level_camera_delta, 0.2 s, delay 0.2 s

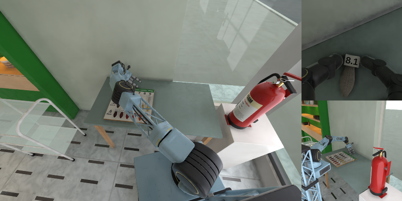R -223 892 992, 23 91 36, 84 0 -55, 31, tips 0 -28 176, 30 124 157, 0 25 178, -30 125 157. Camera 917, 0 78 62, 100 0 0

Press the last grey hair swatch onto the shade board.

R500501500500500500480t500505499i500500501m500494500r500500500
